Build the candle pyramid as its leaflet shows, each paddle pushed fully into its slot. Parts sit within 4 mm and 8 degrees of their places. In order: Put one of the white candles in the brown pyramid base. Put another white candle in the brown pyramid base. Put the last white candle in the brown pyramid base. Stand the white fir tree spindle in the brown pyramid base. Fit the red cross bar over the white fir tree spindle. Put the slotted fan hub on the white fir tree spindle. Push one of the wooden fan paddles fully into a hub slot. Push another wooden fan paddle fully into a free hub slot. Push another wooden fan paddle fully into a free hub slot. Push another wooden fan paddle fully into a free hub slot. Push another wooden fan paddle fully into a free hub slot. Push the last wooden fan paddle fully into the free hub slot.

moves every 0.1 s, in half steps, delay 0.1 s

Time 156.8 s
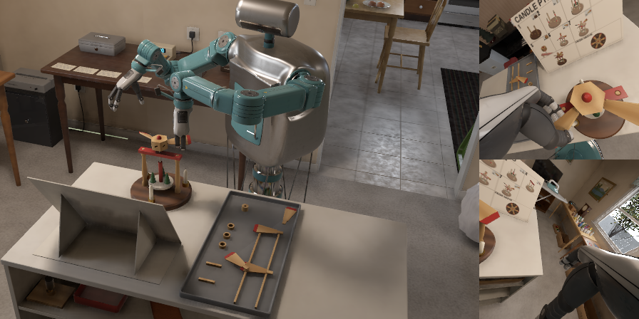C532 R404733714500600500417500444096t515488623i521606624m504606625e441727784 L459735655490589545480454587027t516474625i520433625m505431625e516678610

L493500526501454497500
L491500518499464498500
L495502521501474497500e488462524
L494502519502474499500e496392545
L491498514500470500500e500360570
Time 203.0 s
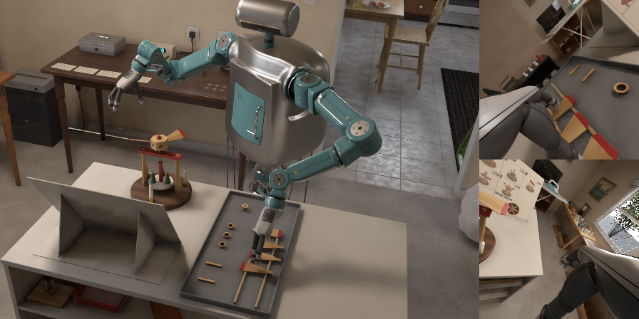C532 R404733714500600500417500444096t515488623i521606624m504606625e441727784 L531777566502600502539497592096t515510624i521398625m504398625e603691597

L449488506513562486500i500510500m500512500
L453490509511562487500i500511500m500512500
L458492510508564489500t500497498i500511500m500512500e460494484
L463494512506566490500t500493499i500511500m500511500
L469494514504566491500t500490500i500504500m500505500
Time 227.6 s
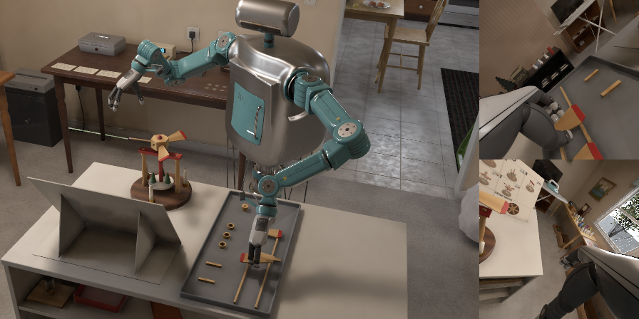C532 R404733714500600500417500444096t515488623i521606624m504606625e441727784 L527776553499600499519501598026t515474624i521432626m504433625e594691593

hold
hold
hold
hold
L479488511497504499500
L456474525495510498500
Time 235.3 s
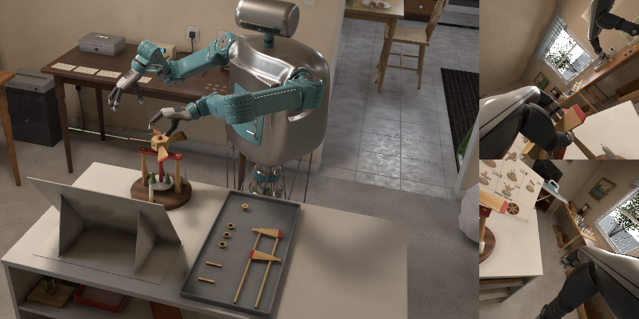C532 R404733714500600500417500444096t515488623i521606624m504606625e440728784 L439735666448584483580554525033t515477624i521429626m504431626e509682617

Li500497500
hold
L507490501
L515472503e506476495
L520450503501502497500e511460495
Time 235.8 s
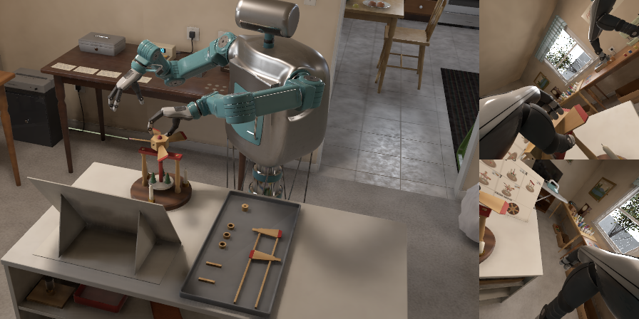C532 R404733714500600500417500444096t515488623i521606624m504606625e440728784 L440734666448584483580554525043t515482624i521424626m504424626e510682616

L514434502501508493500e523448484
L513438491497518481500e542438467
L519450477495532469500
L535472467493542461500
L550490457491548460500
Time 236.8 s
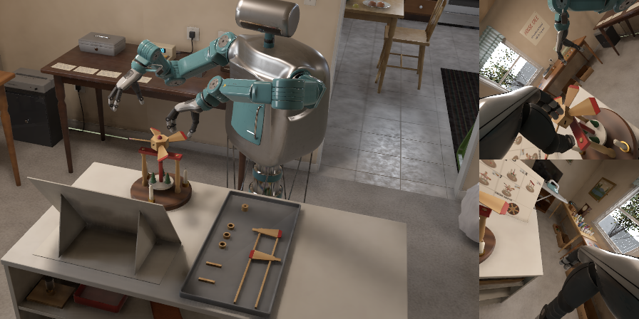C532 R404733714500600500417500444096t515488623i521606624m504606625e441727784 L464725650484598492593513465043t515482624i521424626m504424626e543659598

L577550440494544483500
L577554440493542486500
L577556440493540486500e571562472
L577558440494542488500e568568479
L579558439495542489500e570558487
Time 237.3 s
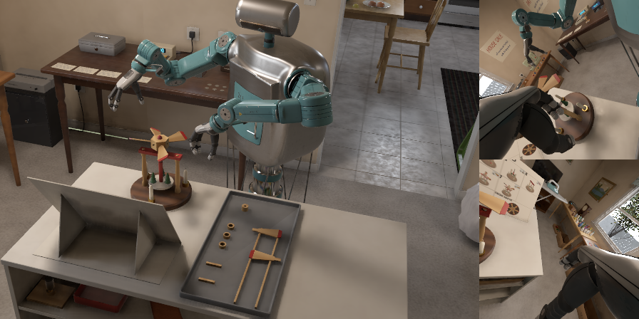C532 R404732714500600500417500444096t515488623i521606624m504606625e441727784 L484737635493599491574499433043t515482624i521424626m504424626e563667591

L578558442495542491500e560548494
L578556442497542490500e555542498
L578556442498544492500e548536502
L578556442499544494500e542530503
L578554442499544494500
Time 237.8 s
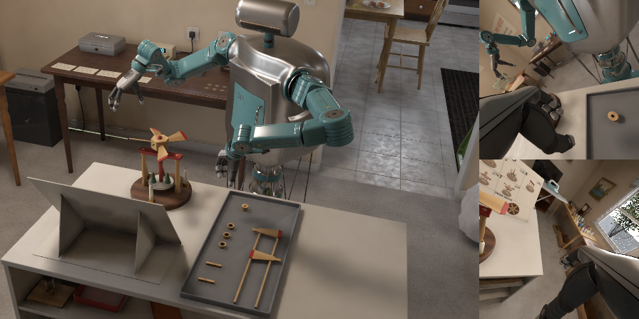C532 R404732714500600500417500444096t515488623i521606624m504606625e441728784 L505752620495599491544494410043t515482624i521424626m504424626e580680589

L581552443501546493500
L581550443504546494500
L583550442504546494500
L583548444505548493500
L585546447505548493500
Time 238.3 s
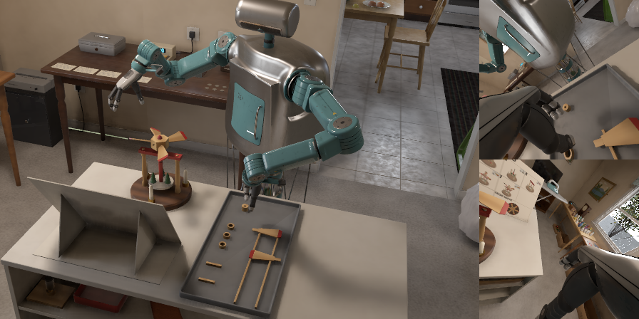C532 R404733714500600500417500444096t515488623i521606624m504606625e441728784 L526765605496600496505496400043t515482624i521424626m504424626e588686591

L577538454505542493500
L562528464504532494500
L540518477502520495500
L519510488501510497500
hold
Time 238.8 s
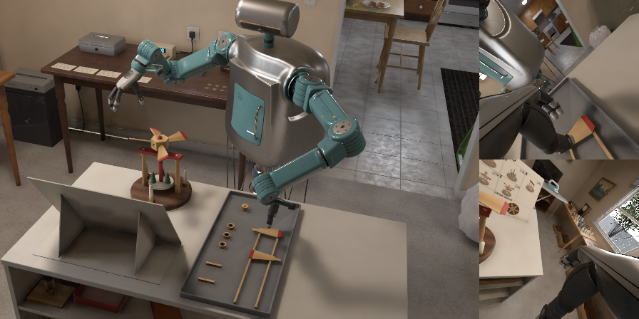C532 R404733714500600500417500444096t515488623i521606624m504606625e441728784 L541772597499600501476501403043t515482624i521424626m504424626e589689591

L502500499499502498500
hold
hold
hold
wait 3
L500522500
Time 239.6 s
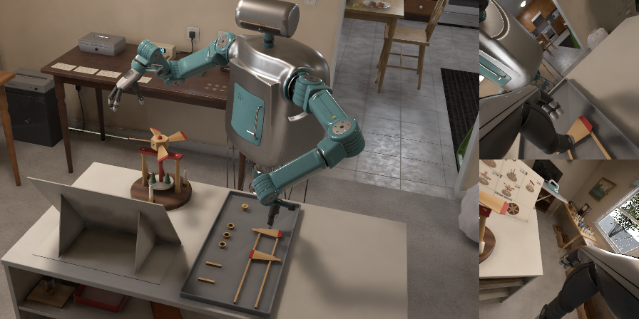C532 R404733714500600500417500444096t515488623i521606624m504606625e441728784 L542772596500600501475501403043t515482624i521424626m504424626e589689591

L500544500500498500500
L502550499
L502542499
L500532500
L501524502
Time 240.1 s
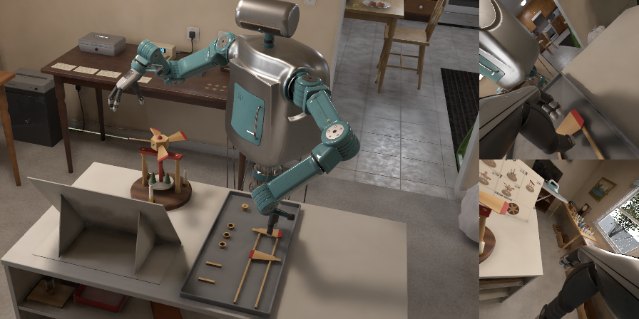C532 R404733714500600500417500444096t515488623i521606624m504606625e441728784 L542782596500600501476501403043t515482624i521424626m504424626e585692590

L500512500
hold
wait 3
Lt500494500i500506500m500506500
hold
Li500506500m500506500
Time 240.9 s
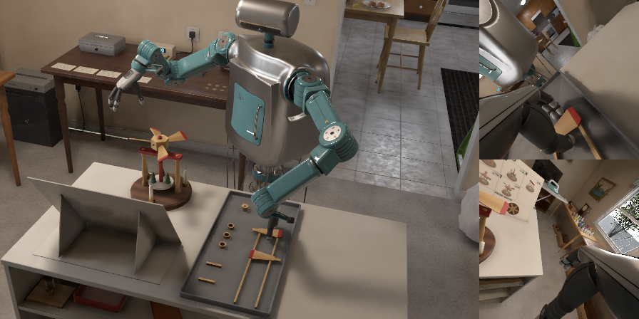C532 R404733714500600500417500444096t515488623i521606624m504606625e441728784 L542785596500600501476501403041t515481624i521425626m504425626e584693590

Lt500496500i500506500m500506500
Lt500501500i500501500m500506500
Lm500506500
Lm500503500
Lt500494499i500505499m500501499
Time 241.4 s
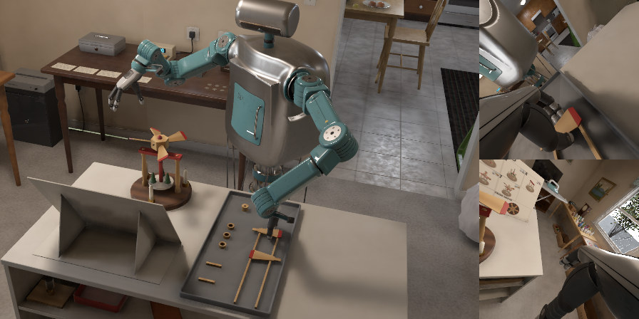C532 R404733714500600500417500444096t515488623i521606624m504606625e441728784 L542784596500600501476501403032t515479624i521430626m504434626e584693590

Lt501489498i500508498
Lt501488498i500508498m500501499
L500498500m500503499
L500494500t501492499
L500484500i499506499m500503499
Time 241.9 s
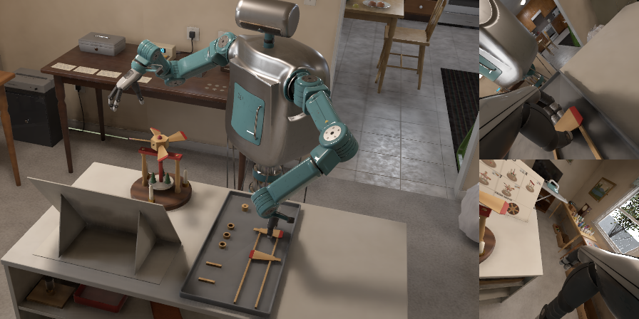C532 R404733714500600500417500444096t515488623i521606624m504606625e441728784 L542784596500600501476501403025t515474624i521433625m504435625e584693590

L500476500i499507499m500503499
L500470500
L500466500t500491498m500503499
L500470500
L500478500
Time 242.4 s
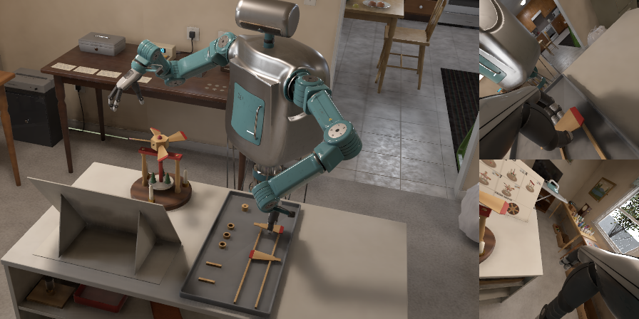C532 R404733714500600500417500444096t515488623i521606624m504606625e441728784 L542778596500600501476501403025t515475624i521434625m504436625e587691591

L500486500
hold
L500498500
hold
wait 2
L481488516491500496500
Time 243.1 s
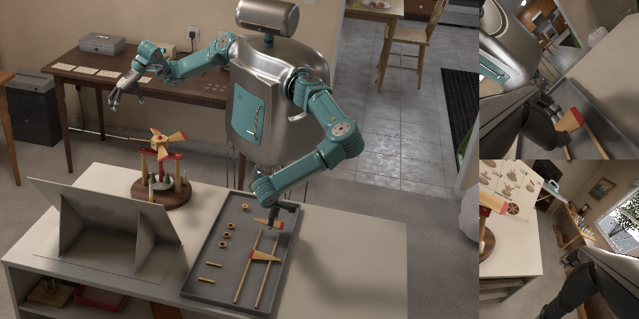C532 R404733714500600500417500444096t515488623i521606624m504606625e441728784 L542775596500600501476501403024t514474624i521434625m504436625e589690591

L462476535483498489500
L439466552477496485500
L426462561476494483500
L421458565477492485500
L420456563482492487500
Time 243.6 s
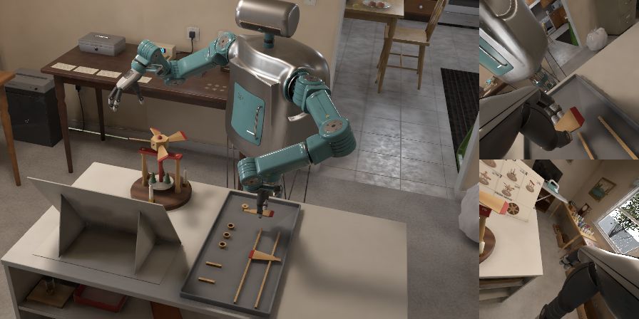C532 R404733714500600500417500444096t515488623i521606624m504606625e440728784 L531768605510599486478489403024t514474624i521434625m504436625e580688589

L419456562487492489500
L418456560493492490500e398478507
L419458557498494492500e404478514
L417456554504494494500e411482519
L419454553512496496500e419492521
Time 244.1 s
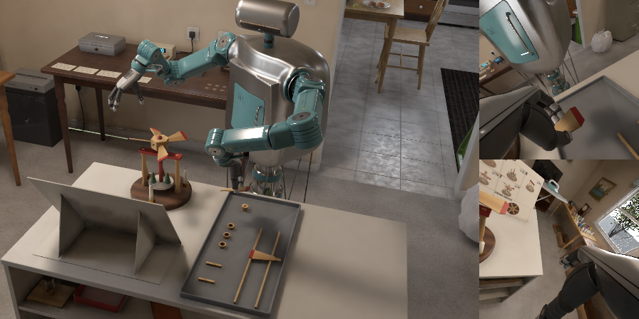C532 R404733714500600500417500444096t515488623i521606624m504606625e440728784 L510757621521595476482480404024t514474624i521434625m504436625e555683590

L418454551517498498500e427496524
L418452547525500501500e432502526
L417452545531500504500e439506527
L418454542539502505500e442520527
L419456539548504507500e440530531
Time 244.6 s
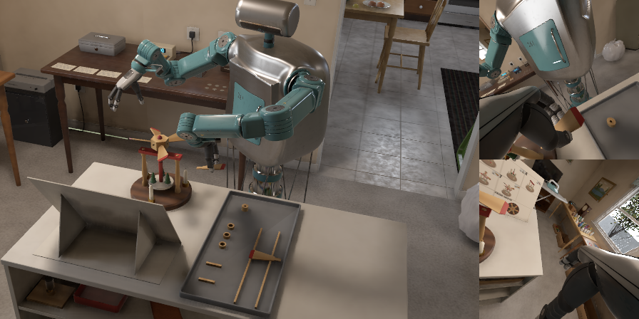C532 R404733714500600500417500444096t515488623i521606624m504606625e441727784 L489744634523597494483498401024t514474624i521434625m504436625e536682596

L423462533556504507500e441540535
L430470525557504507500e447554541
L448484518550502506500e452560538
L465494511539502502500
L480498506523502502500
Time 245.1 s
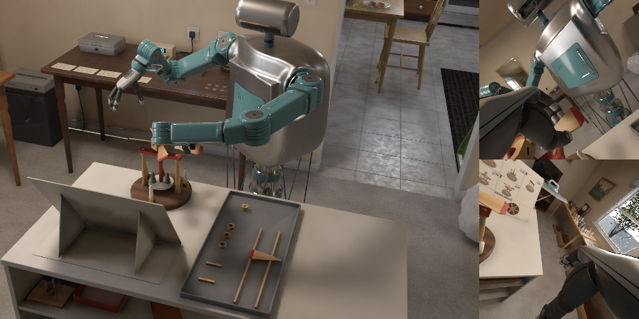C532 R404733714500600500417500444096t515488623i521606624m504606625e441727784 L470735644518591538479541411024t514474624i521434625m504436625e521693605

L492500502
Lt502491498m500502500
hold
hold
hold
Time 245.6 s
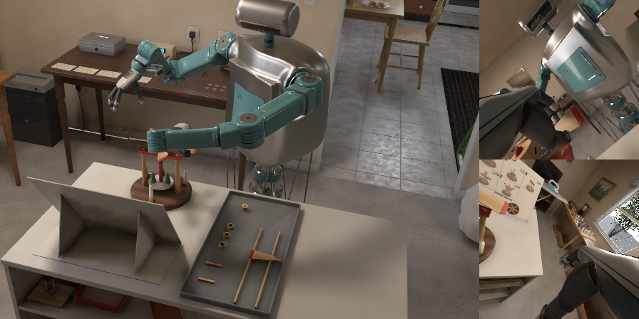C532 R404733714500600500417500444096t515488623i521606624m504606625e441727784 L467735645518587547478550416024t515474624i521434625m504436625e518697608

hold
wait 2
L494498501502496504500
L490496503503492505500
L488498504e503512501
L490500503e495514507
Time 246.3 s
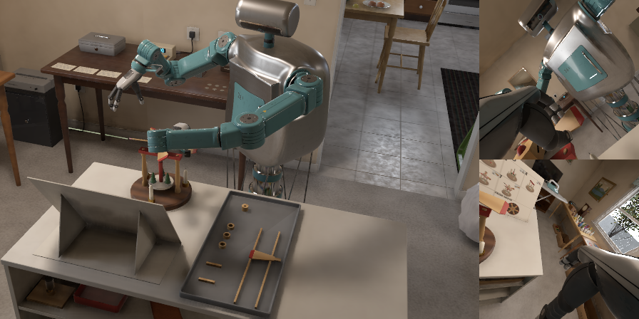C532 R404733714500600500417500444096t515488623i521606624m504606625e441727784 L466734645515587548480550416024t515474624i521434625m504436626e519697608

L490502503
L490500503
L490500503
L491498505
hold
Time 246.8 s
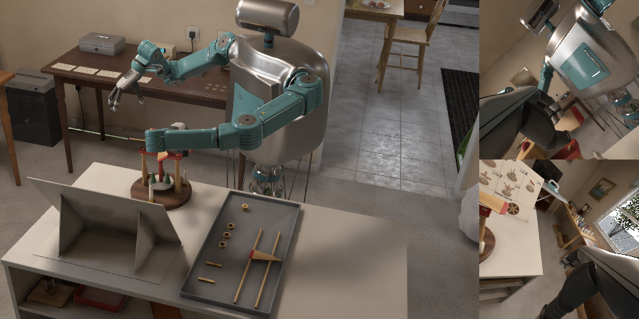C532 R404733714500600500417500444096t515488623i521606624m504606625e441728784 L463734646515586548480550416024t515474624i521434625m504436626e516698610

L498500501
hold
hold
hold
hold
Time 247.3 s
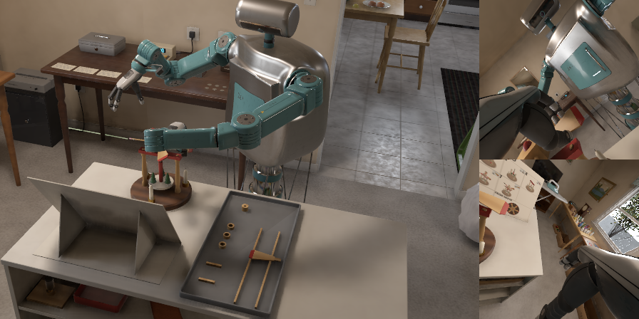C532 R404733714500600500417500444096t515488623i521606624m504606625e441728784 L463734646515586548480550416024t515474624i521434625m504436626e516698611

hold
L494500501
L486500503t500492498i500507498
L482500505
L485500506500498500500
L492500506500492500500
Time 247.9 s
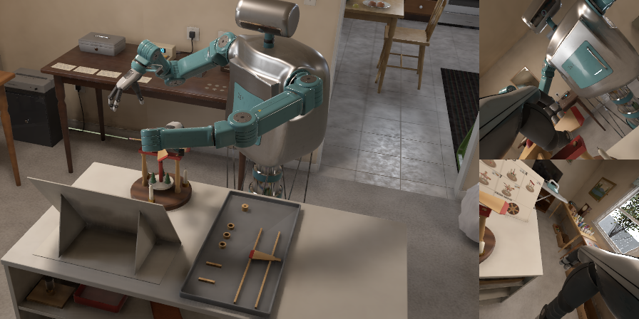C532 R404733714500600500417500444096t515488623i521606624m504606625e441728784 L460734647515586548480550416024t514474624i521434625m504436626e513698613

L500502509500484500500
L505502513500474500500e551522456
L506500520501466502500e566532448
L505498522501460502500e569532451
L503498523502458499500
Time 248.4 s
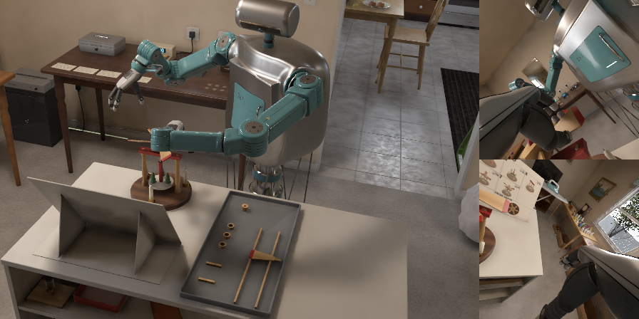C532 R404733714500600500417500444096t515488623i521606624m504606625e441728784 L460735650504587550498550413024t514474624i521435625m504436626e521702606

L500498522502458499500
L500500522501458502500
L498500523501460502500
L496500522501460502500
L493500522500458500500e539488480
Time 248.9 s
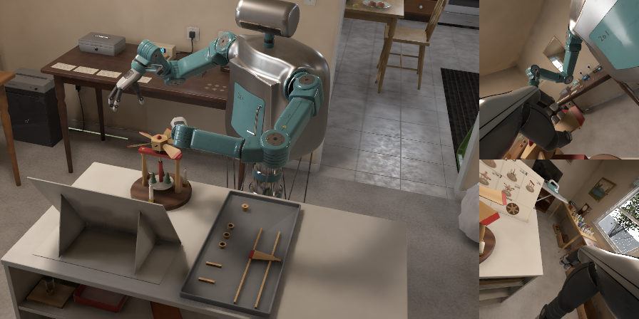C532 R404733714500600500417500444096t515488623i521606624m504606625e441728784 L459734656486587548529550419024t514474624i521435625m504436626e537706597

L491500522500458500500
L490500521500462500500
L491500518501464502500
L489500514501468502500
L493498513501474502500
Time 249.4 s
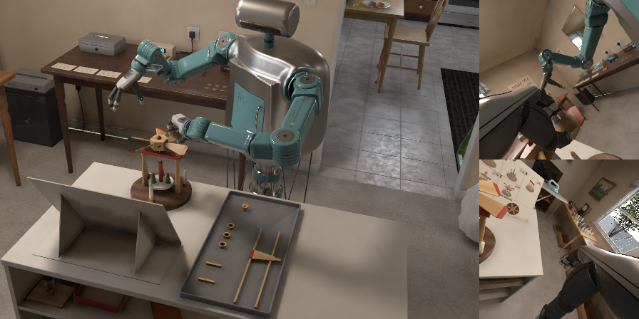C532 R404733714500600500417500444096t515488623i521606624m504606625e441727784 L456734661470587540556550434025t514475624i521434625m504436626e545701593

L494498510500482500500
L496500506500488500500t502490499i500506499
L496500500
L496500497
hold
